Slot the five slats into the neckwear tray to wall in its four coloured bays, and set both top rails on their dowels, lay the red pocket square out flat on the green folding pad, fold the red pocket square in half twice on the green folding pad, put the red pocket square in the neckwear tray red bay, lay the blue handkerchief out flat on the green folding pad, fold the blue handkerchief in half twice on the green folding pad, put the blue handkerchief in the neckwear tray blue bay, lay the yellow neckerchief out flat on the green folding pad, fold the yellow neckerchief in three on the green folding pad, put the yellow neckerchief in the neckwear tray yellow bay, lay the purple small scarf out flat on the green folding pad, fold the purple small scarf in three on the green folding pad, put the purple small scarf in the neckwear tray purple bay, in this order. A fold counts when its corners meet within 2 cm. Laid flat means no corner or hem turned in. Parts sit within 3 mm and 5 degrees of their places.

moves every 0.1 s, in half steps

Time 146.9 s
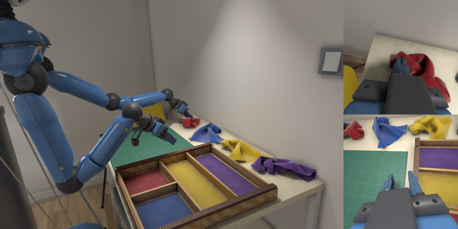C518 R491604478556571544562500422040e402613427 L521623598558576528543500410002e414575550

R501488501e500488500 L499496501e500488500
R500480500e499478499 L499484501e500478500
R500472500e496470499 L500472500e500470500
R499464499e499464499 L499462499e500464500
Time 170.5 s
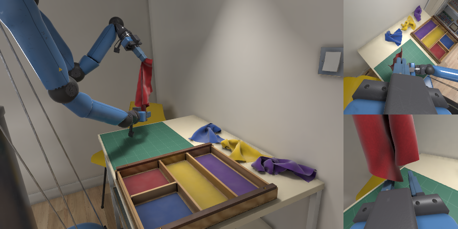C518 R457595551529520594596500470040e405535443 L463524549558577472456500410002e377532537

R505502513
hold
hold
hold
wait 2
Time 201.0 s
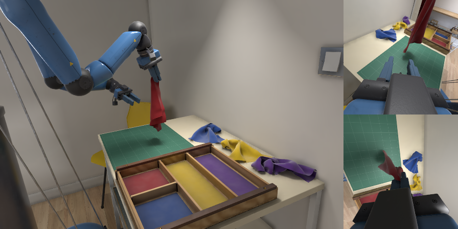C518 R480545516526592530580462546006e416531449 L444581562574541446441500419040e355538531

R499494504498480490500
R499494504497480489500 L500502497
R500496503497482489500 L500502497499502499500
R500496503497482489500 L500502497
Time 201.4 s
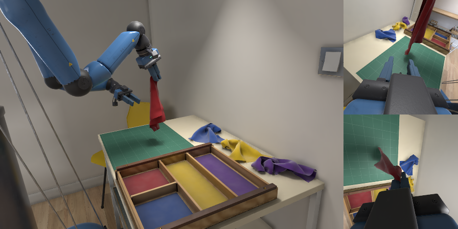C518 R480544517529590532569457558006e415531448 L444582561574540445440500420040e355538531

R499496504497480489500
R499496504495480490500 L500502497
R499496504497480492500 L500502497
R497496506498480490500 L500502497499500499500
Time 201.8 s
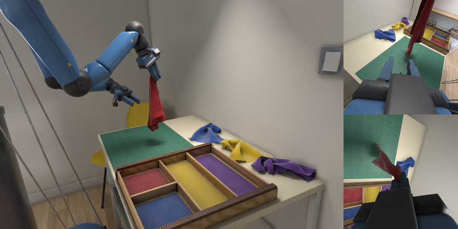C518 R480543518531589534556455569006e415532448 L445582561573540445440500420040e355538531

R497496506497480489500 L500502497
R499496504497480489500 L500502497
R499494504497480489500
R499494504497480489500 L500502497500502497500
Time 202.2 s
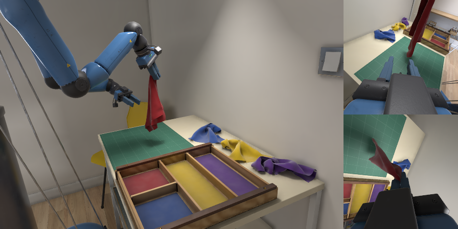C518 R480543519533587536541452578006e414532447 L445583560574539445440500420040e355538531

R500496503497482489500 L500502497
R500496503495482487500 L500502497
R502496504494482486500
R503496503494484486500 L500502497499500499500
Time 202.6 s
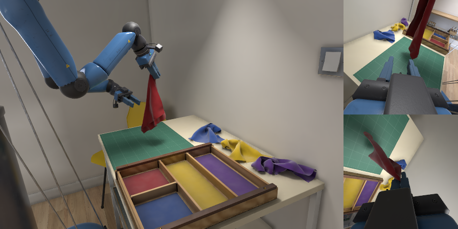C518 R480542520535586538527452584006e413532447 L445583560574538444439500421040e355538532

R501496501495484487500 L500502497
R503496503495482487500 L500502497
R503494503494482486500 L500502497
R503494503494484486500 L500502497499502499500
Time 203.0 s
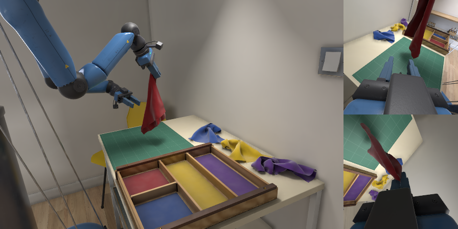C518 R480541520539583539508455589006e412533446 L445584559574537444439500421040e355538532

R502494504494484486500 L500502497
R502496504494482486500 L500502497
R502496504494482486500 L500502497
R500496503495484487500 L500502497
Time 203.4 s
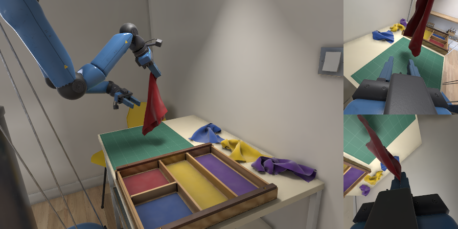C518 R481540521543581540492459591006e411533446 L445584558574536443439500421040e355538532

R500494503497484486500 L500502497499500499500
R503494503494482486500 L500502497
R503494503494482486500
R502496504494484486500 L500502497
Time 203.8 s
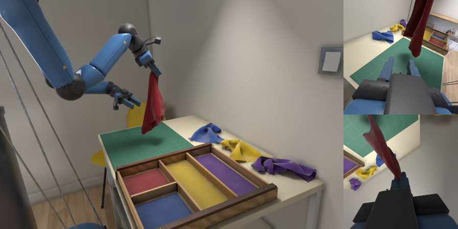C518 R481539522545578543476465590006e410534445 L445585558574535443439500421040e355538532

R502496504494484486500 L500502497500502497500
R502494504494484486500 L500502497
R502496504495486487500 L501502499
R500496503495488490500
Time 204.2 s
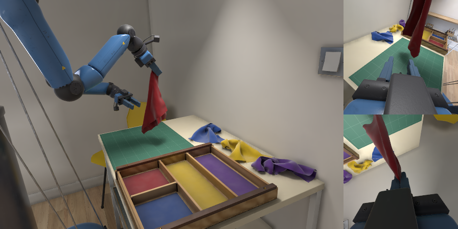C518 R482538523548576544462472588006e409534444 L445586557574534442438501422040e356538532

R501496501498490493500 L500500497
R500498500498492496500
hold
hold
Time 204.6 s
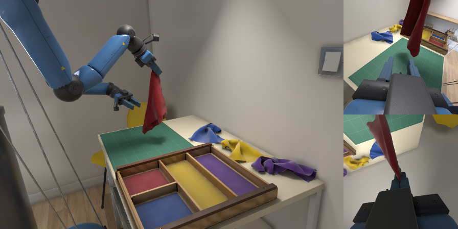C518 R482538523548575546456475586006e409534444 L445586557574534442438501422040e356538532

hold
hold
hold
hold
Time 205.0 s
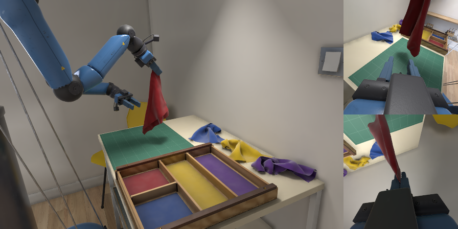C518 R482538523548575546456475586006e409534443 L445586557574534442438501422040e356538532

R500498500
hold
hold
hold
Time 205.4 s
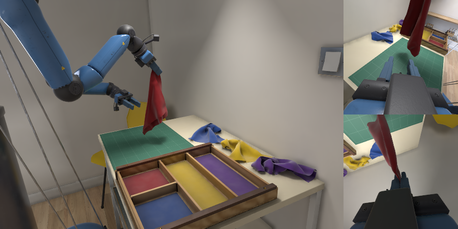C518 R482538523548575546456475586006e409534444 L445586557574534442438501422040e356538532

hold
hold
hold
hold
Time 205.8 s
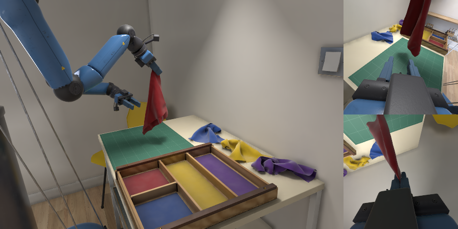C518 R482537523548575546456475586006e409534444 L445586557574534442438501422040e356538532

hold
hold
hold
hold
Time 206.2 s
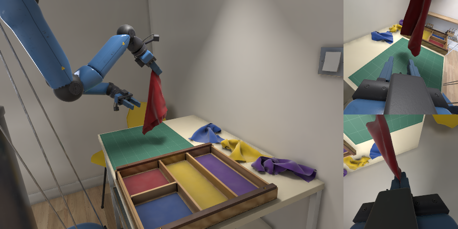C518 R482538523548575546456475586006e409534444 L445586557574534442438501422040e356538532

hold
hold
hold
hold
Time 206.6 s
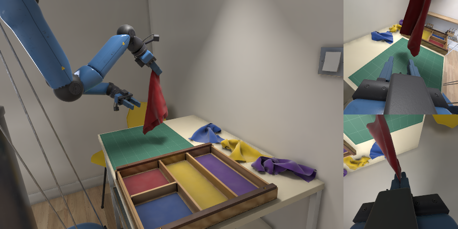C518 R482538523548575546456475586006e409534444 L445586557574534442438501422040e356538532

hold
hold
hold
hold
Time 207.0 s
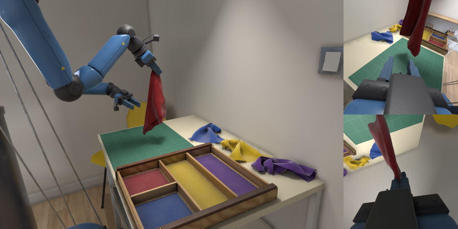C518 R482537523548575546456475586006e409534444 L445586557574534442438501422040e356538532

hold
hold
hold
R500500500
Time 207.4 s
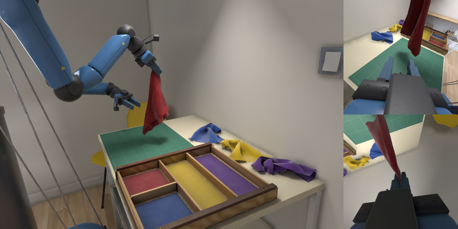C518 R482537523548575546456475586006e409534444 L445586557574534442438501422040e356538532

hold
hold
hold
hold
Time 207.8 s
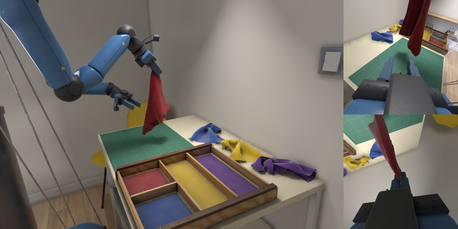C518 R482538523548575546456475586006e409534444 L445586557574534442438501422040e356538532

hold
hold
hold
hold
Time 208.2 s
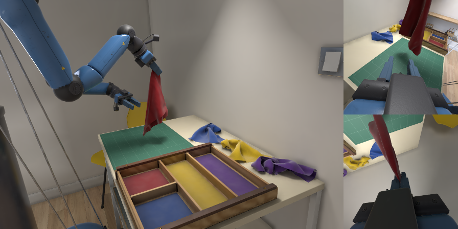C518 R482538523548575546456475586006e409534444 L445586557574534442438501422040e356538532

hold
hold
hold
hold
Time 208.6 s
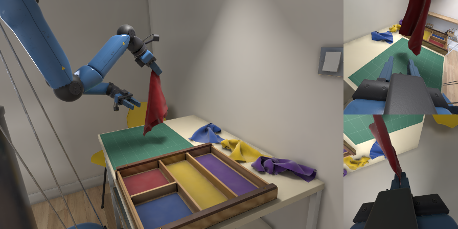C518 R482538523548575546456475586006e409534444 L445586557574534442438501422040e356538532

hold
hold
hold
hold
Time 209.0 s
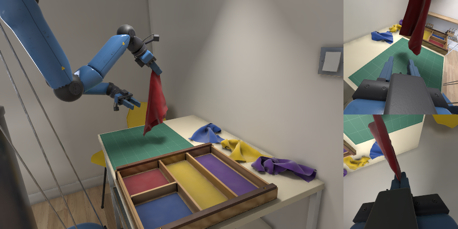C518 R482538523548575546456475586006e409534444 L445586557574534442438501422040e356538532

hold
hold
hold
hold
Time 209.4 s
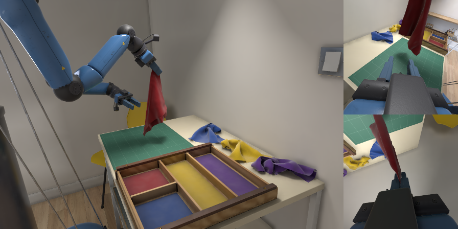C518 R482537523548575546456475586006e409534444 L445586557574534442438501422040e356538532

hold
hold
hold
hold
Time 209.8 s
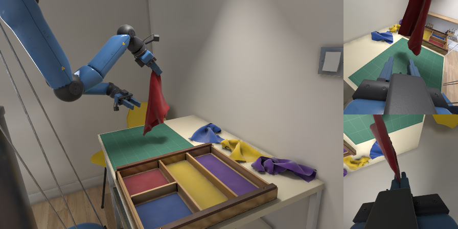C518 R482538523548575546456475586006e409534444 L445586557574534442438501422040e356538532

hold
hold
hold
hold
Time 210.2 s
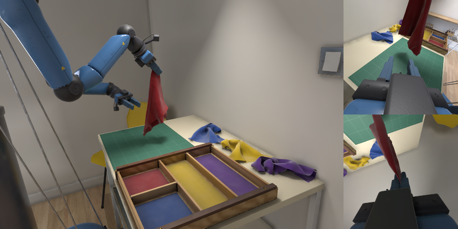C518 R482538523548575546456475586006e409534444 L445586557574534442438501422040e356538532

hold
hold
hold
hold
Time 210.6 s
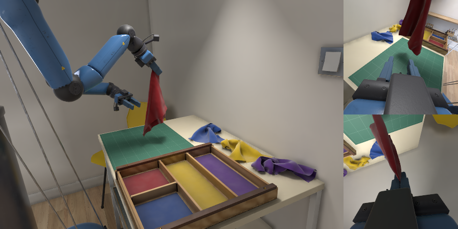C518 R482538523548575546456475586006e409534444 L445586557574534442438501422040e356538532

hold
hold
hold
hold
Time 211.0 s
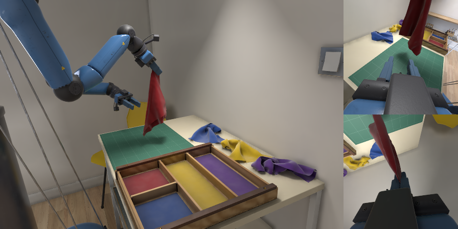C518 R482538523548575546456475586006e409534444 L445586557574534442438501422040e356538532

hold
hold
hold
hold
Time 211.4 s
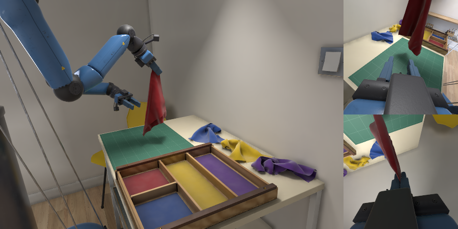C518 R482538523548575546456475586006e409534444 L445586557574534442438501422040e356538532

hold
hold
hold
hold
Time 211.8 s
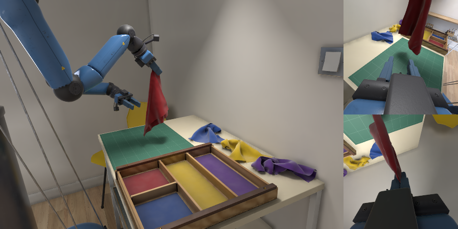C518 R482538523548575546456475586006e409534444 L445586557574534442438501422040e356538532

hold
hold
hold
hold
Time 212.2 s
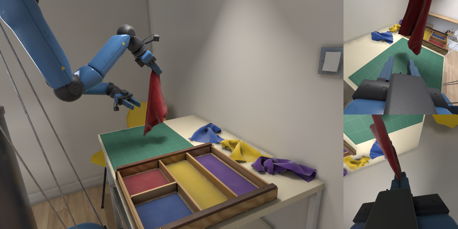C518 R482538523548575546456475586006e409534444 L445586557574534442438501422040e356538532

hold
hold
hold
hold
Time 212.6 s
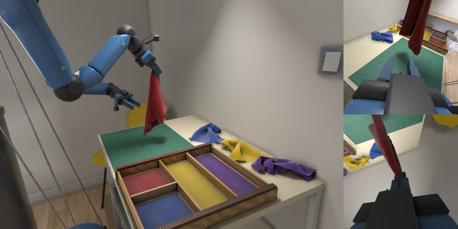C518 R482538523548575546456475586006e409534444 L445586557574534442438501422040e356538532

hold
hold
hold
hold
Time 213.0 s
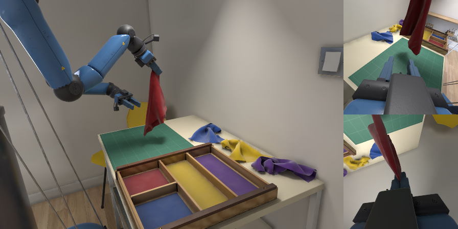C518 R482538523548575546456475586006e409534444 L445586557574534442438501422040e356538532

hold
hold
hold
R499500501 L499500501
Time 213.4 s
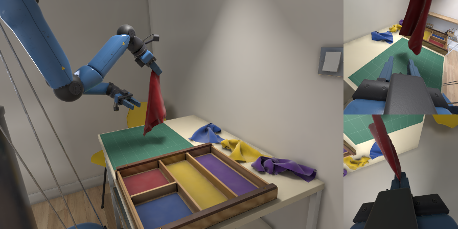C518 R482538523548575546456475586006e409534444 L445586557574534442438501422040e356538532

R492500506 L496498507502500504500
R484502512 L494496513505502507500
R476506521 L490496517510502509500
R469508528 L485496522512504514500
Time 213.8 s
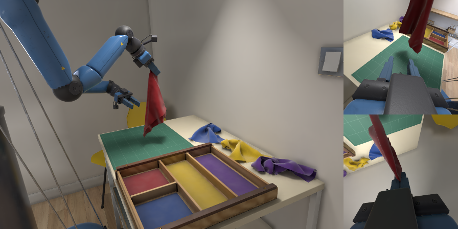C518 R480538525548575546456475586006e408534444 L444585559572538442437501422040e356538532

R463508531 L484494526513504515500
R461510534501500499500 L484492529513504515500
R461510534 L484494529515504516500
R459510533 L484494529515504516500
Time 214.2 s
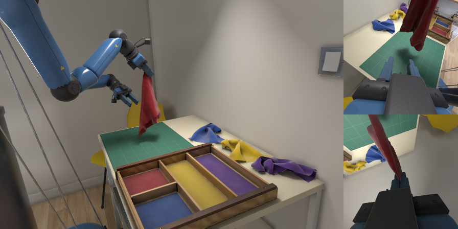C518 R471541533549574546456475586006e405534446 L440584566564554446435502424040e356537534

R459510533 L482494529515504516500
R461510534 L482492529514504518500
R461510534 L483492531514504518500
R459510533 L483494531515504516500
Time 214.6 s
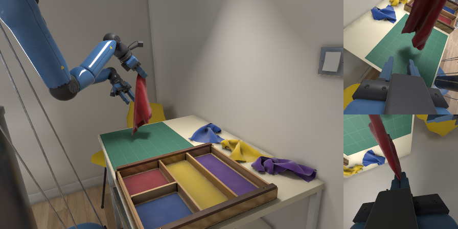C518 R462543541549574546456475586006e403534448 L436582573555567451432501426040e358537537

R464514527 L482494529515504516500
R474518517 L482492529515506516500
R486528501501500501500 L484490529515506516500
R497536486 L484492529515504516500
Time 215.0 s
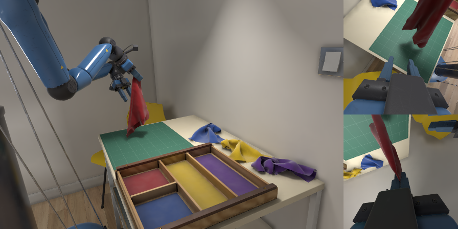C518 R456547545549574546456475586006e401534448 L433581579546578456430501429040e360536539

R506540476500502500500 L486494525515504516500
R510542471500502500500 L490494520515504516500
R513544471500502500500 L495498517515504516500
R511544473 L498500511516504515500
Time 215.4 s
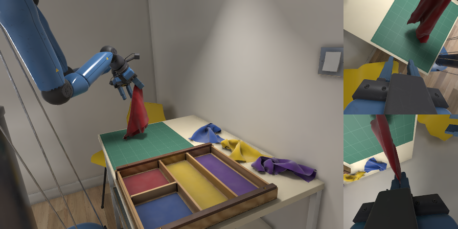C518 R457556540549574546457475587006e399536442 L430580584534587465428500431040e362535541

R510544471500502500500 L502500507516504515500
R508544470 L504500504516504515500
R508544470501502501500 L507502504516504515500
R510544471 L507502504516504515500
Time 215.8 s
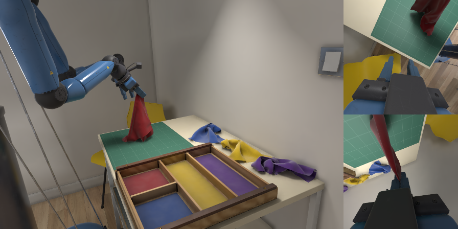C518 R460567533549574545459474587006e397538435 L431580586522595476425500434040e365535541

R513542471500502500500 L506500503516506515500
R513542471 L504500501516506515500
R513542471500502500500 L507502498516504512500
R513540468500504500500 L510504495515502511500
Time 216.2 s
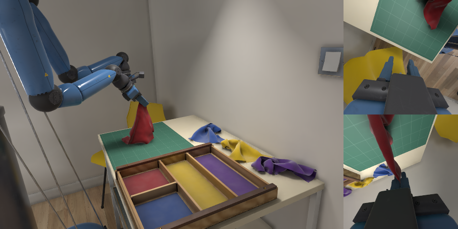C518 R463577526550574545460474588006e395538430 L432581586511599488423501436040e368534540

R513536465 L512508490510502509500
R515536462501504499500 L515510484507502507500
R517534461 L517512478504500504500
R517532461500504500500 L520512475503500503500
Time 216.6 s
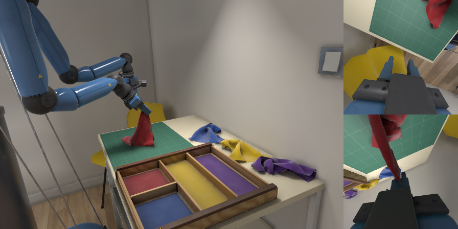C518 R466584519551574544462474589006e393539425 L435583583505600494422500437040e370534538

R517530461500504500500 L520512475
R515532460500504500500 L521514473501500501500
R517532461500504500500 L520514472501500501500
R518532462500504500500 L520512472501500501500
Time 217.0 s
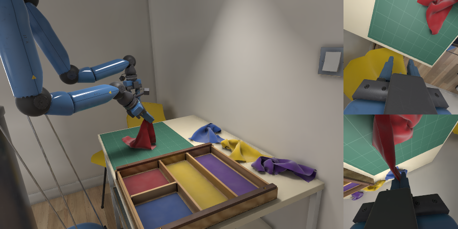C518 R470592510552574542465473590006e391539422 L440586577503600496422500437040e371534536

R517532461500504500500 L521514473503500503500
R518532460500504500500 L523514472
R518532462500504500500 L523512472503500500500
R517532461500504500500 L521514473503500500500
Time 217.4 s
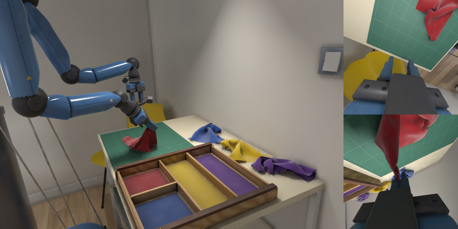C518 R474599501553574541468473591006e389539420 L445589571502600498422500437040e373534534

R517532461500504500500 L520514472501500501500
R517532464500504500500 L520514472501500501500
R514528467500504500500 L519512476501500501500
R513522471 L515510481501500501500
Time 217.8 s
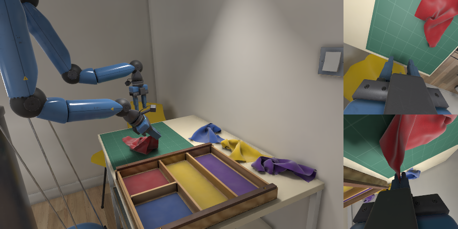C518 R477605494554574540470473591006e388539419 L449592565501600499422500437040e376533533

R509518478500502500500 L511506485
R506512484 L507504490
L505502494500500500500
hold
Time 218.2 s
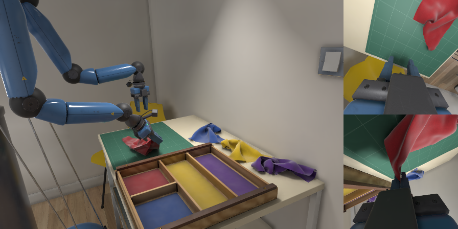C518 R479609489555574539471473592006e388539419 L451594562500600500422500437040e377533532

hold
hold
hold
hold
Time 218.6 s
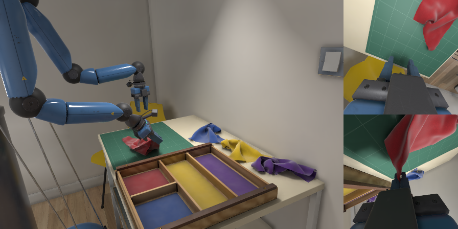C518 R479609490555574539471473592006e388539419 L451594562500600500422500437040e377533532

hold
hold
hold
hold
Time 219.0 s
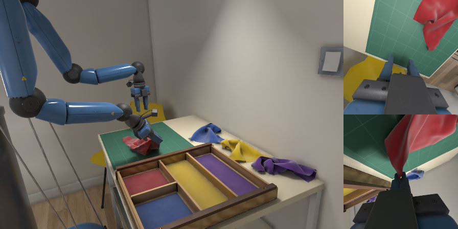C518 R479609490555574539471473592006e388539419 L451594562501600500422500437040e377533532

hold
hold
hold
hold
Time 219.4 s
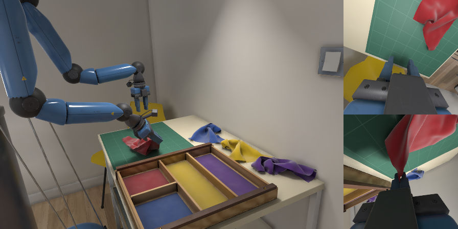C518 R479609490555574539471473592006e388539419 L451594562500600500422500437040e377533532

hold
hold
hold
hold
